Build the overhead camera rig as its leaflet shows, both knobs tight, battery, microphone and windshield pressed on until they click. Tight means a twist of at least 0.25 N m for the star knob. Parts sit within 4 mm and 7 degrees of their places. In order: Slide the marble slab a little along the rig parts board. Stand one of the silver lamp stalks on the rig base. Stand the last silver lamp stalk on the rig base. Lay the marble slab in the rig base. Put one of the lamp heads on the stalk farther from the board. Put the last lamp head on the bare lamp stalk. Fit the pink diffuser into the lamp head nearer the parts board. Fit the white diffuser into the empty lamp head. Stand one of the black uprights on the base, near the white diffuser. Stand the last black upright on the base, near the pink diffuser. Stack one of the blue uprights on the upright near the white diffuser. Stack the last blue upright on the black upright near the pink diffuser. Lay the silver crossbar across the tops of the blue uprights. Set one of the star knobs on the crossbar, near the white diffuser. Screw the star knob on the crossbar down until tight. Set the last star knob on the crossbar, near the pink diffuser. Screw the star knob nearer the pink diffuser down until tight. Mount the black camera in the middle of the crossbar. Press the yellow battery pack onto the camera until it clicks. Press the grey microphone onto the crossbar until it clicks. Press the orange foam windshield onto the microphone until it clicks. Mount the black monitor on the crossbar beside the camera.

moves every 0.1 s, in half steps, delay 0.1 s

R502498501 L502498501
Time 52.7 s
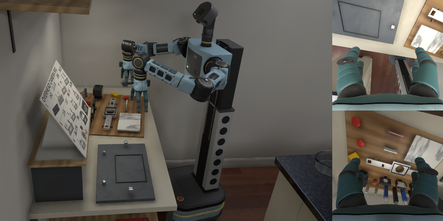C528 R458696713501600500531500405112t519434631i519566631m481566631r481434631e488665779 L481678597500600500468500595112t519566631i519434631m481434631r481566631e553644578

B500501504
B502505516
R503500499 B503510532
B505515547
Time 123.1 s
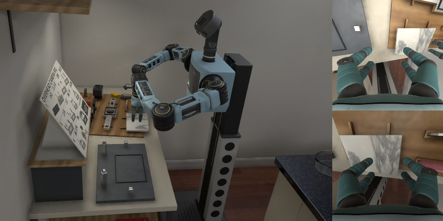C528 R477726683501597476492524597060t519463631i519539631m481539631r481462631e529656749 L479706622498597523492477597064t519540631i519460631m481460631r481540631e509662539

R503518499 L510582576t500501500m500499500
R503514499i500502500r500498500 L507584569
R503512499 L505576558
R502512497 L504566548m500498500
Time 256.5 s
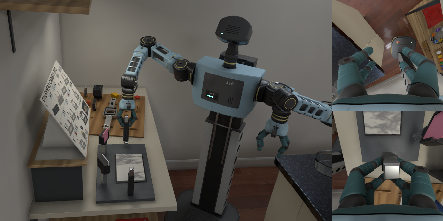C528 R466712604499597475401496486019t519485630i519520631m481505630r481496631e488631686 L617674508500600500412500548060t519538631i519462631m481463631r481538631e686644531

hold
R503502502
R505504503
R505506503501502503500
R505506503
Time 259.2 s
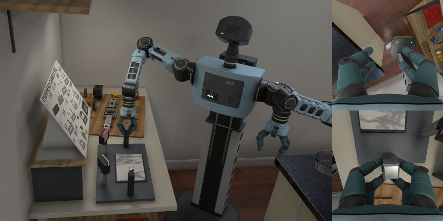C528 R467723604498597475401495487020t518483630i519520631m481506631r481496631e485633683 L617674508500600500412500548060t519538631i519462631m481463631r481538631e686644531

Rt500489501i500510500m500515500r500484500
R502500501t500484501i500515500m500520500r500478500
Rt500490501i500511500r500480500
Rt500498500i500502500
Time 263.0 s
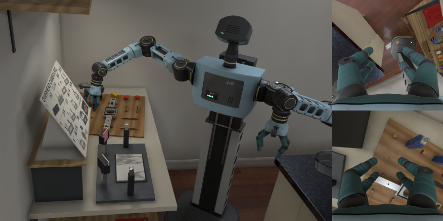C528 R411713647476596488456500590042t519471631i519530631m481529631r481471631e487631685 L616674508500600500412500548060t519538631i519462631m481463631r481538631e686644531

R441514543501544503500
R442514541501542503500
R448512535501538503500
R457510529501532503500
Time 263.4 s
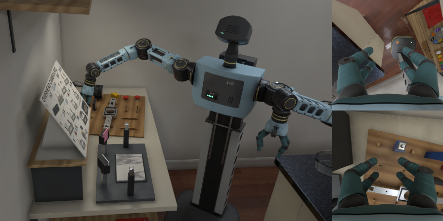C528 R400715654474596494480500598042t519471631i519530631m481529631r481471631e482635680 L616674508500600500412500548060t519538631i519462631m481463631r481538631e686644531

R469506522501524503500
R477504516501518503500
hold
R497500505
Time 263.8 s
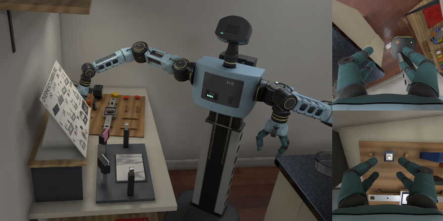C528 R393717658473596499496500600042t519471631i519530631m481529631r481471631e478638676 L616674509500600500412500548060t519538631i519462631m481463631r481538631e686644531

hold
R502498501502500501500
hold
hold
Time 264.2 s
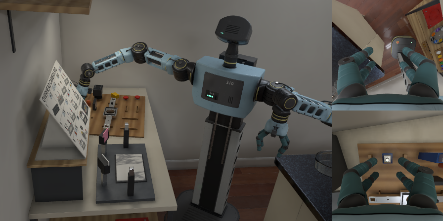C528 R392717658472596500498500600042t519471631i519530631m481529631r481471631e478638676 L616674509500600500412500548060t519538631i519462631m481463631r481538631e686644531

hold
hold
hold
R504498501
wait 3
R502508501
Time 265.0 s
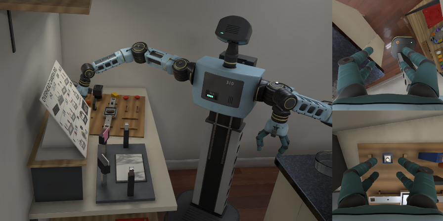C528 R393717658472596500498499600042t519471631i519530631m481529631r481471631e478638676 L616674509500600500412500548060t519538631i519462631m481463631r481538631e686644531

R502520501
R502532501
R500540500
R499542502
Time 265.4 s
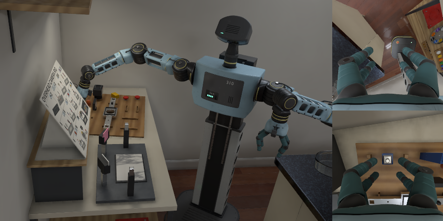C528 R393721658472596500498499600042t519471631i519530631m481529631r481471631e477639675 L616674509500600500412500548060t519538631i519462631m481463631r481538631e686644531

R499544502
R502538501
R502532501
R502520501
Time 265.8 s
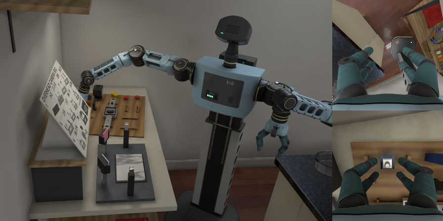C528 R392728658472596500498500600042t519471631i519530631m481529631r481471631e475642672 L616674509500600500412500548060t519538631i519462631m481463631r481538631e686644531

hold
hold
hold
Rt500505500i500495500m500495500r500506500
hold
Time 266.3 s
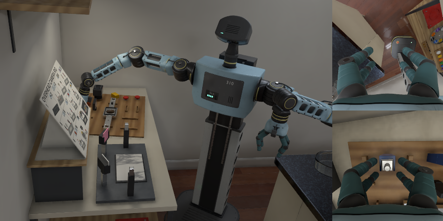C528 R392731658472596500498499600042t519471631i519530631m481529631r481471631e475643671 L616674509500600500412500548060t519538631i519462631m481463631r481538631e686644531

Rt500505500i500495500m500495500
Rt500505500i500495500m500495500r500506500
Rt500505500i500495500m500495500r500506500
Rt500505500i500495500m500495500r500506500
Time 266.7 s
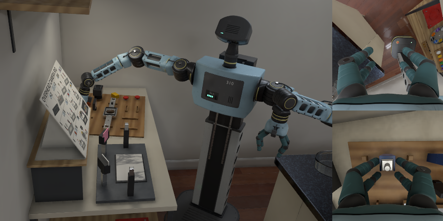C528 R392731658472596500498499600031t519477631i519524631m481523631r481477631e475643671 L616674509500600500412500548060t519538631i519462631m481463631r481538631e686644531

Rt500505500i500495500m500495500r500506500
Rt500505500i500495500m500495500r500506500
Rt500499500i500500499m500495500r500506500
Rt500499500m500495500r500506500
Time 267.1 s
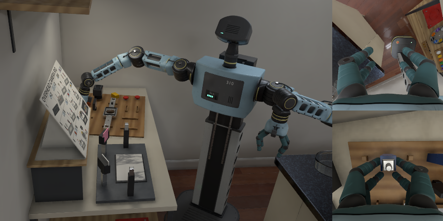C528 R392730658472596500498499600023t519481631i519521631m481518631r481484631e475643671 L616674508500600500412500548060t519538631i519462631m481463631r481538631e686644531

Ri500500499m500495500r500506499
Rm500495500r500506500
Ri500501501m500495500r500505500
Rm500495500r500505500
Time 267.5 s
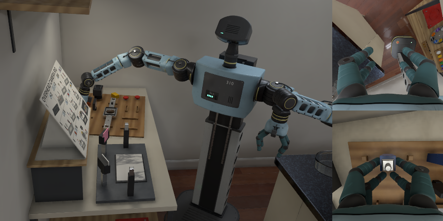C528 R392730658472596500498499600025t519480632i519521631m481512631r481491631e475643671 L616674509500600500412500548060t519538631i519462631m481463631r481538631e686644531

Rm500495500
R503492499m500495500
R503484499t500507498i500490497m500492496r500509496
R502476501t500520492i500472488m500475485r500526484
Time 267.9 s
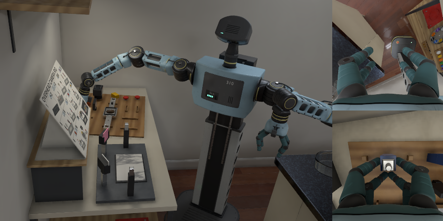C528 R392730658472596500498499600026t519480632i519522632m481508631r481494632e475643671 L616674509500600500412500548060t519538631i519462631m481463631r481538631e686644531

R502472501t500529484i500458474m500463469r500539468
R503470502t500530482i500456470m500461465r500541463
R504468501m500461466r500540464
R502470501t500528484i500455469
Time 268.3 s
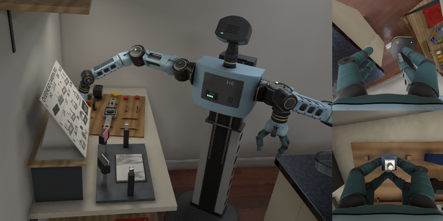C528 R392727658472596500498499600019t519485630i519520631m481505630r481496631e476641673 L616674509500600500412500548060t519538631i519462631m481463631r481538631e686644531

R502472501t500527485
R502478501i500456470e506502509
hold
hold
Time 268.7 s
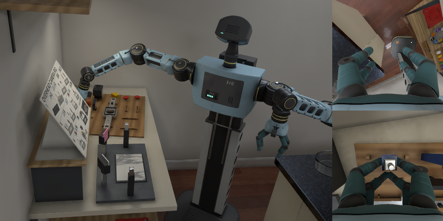C528 R392722658472596500498499600019t519485629i519520631m481505630r481496631e477640674 L616674509500600500412500548060t519538631i519462631m481463631r481538631e686644531

hold
Ri500455469
hold
R504494501
R511486498500498500500
R519476496502494501500
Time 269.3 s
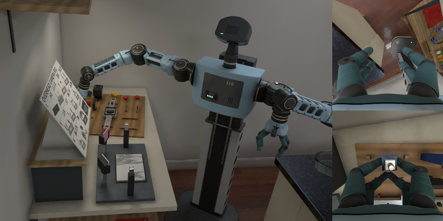C528 R392722658472596500498499600019t519485629i519520631m481505630r481496631e477640675 L616674509500600500412500548060t519538631i519462631m481463631r481538631e685644530

R530460494504490501500
R539450492504486501500
R546440487506484502500
R555438481506482502500
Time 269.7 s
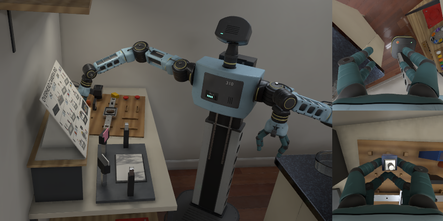C528 R396716657472596501494497600019t519485629i519520631m481505630r481496631e480637678 L616674509500600500412500548060t519538631i519462631m481463631r481538631e685644530

R564440472504476501500
R573446462503468499500
R579452452501462498500e546474535
R586458441499458497500
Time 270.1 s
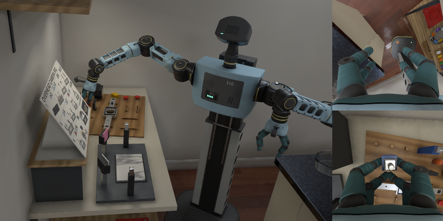C528 R406707653470596500481494598019t519485629i519520631m481505630r481496631e488630685 L616674509500600500412500548060t519538631i519462631m481463631r481538631e685644530

R588460438498458499500
R591462438498456499500
R591462438498456499500
R591462438499456497500
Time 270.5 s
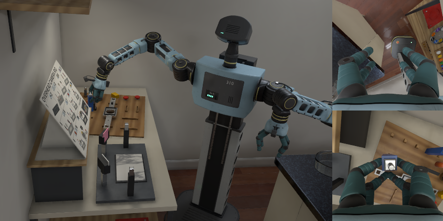C528 R420700643471595493458494590019t519485629i519520631m481505630r481496631e495625690 L616674508500600500412500548060t519538631i519462631m481463631r481538631e685643531

R591462438499456497500e534494517
R591462438499456497500
R589462436498456499500
R588462435498456499500
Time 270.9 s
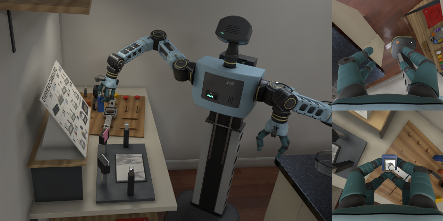C528 R435694633474596486436494577019t519485629i519520631m481505630r481496631e502623693 L617674508500600500412500548060t519538631i519462631m481463631r481538631e685644531

R584464430499456497500
R575470425499456497500
R565476416499458497500e467516488
R553482404498462499500t500527486i500455468
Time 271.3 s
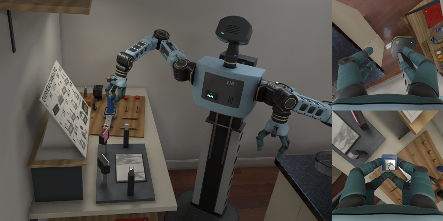C528 R449688621479596481419494558019t519485629i519520631m481505630r481496631e504623694 L617674508500600500412500548060t519538631i519462631m481463631r481538631e685644531

R543488397498466499500
R534494393498468499500
R529496390498468499500
R527498389498468499500
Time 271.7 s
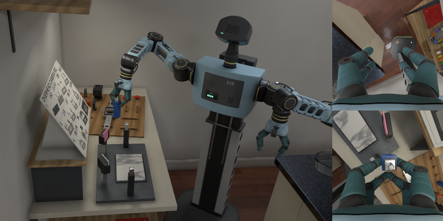C528 R457686604483596477409494540019t519485630i519520631m481505630r481496631e493626689 L617674508500600500412500548060t519538631i519462631m481463631r481538631e686644531

R527498389498468499500
R529498390497468501500
R529498390497470501500
R528498392499470502500
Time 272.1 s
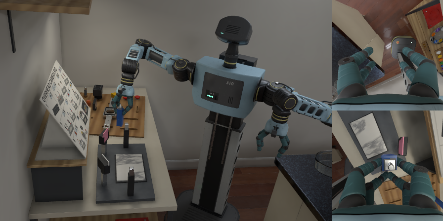C528 R462685585489596474403495522019t519485630i519520631m481505630r481496631e478634675 L616674508500600500412500548060t519538631i519462631m481463631r481538631e686644531

R528498392499470502500
R526498390497468501500
R526500390497470501500e468562381
R525500392497472501500
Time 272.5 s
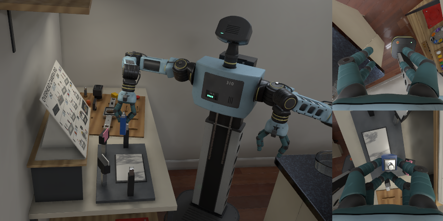C528 R467686567494596473400495505019t519485630i519520631m481505630r481496631e468647657 L616674508500600500412500548060t519538631i519462631m481463631r481538631e686644531

R525500404499476502500
R523500417499482502500
R521502428
R518504433
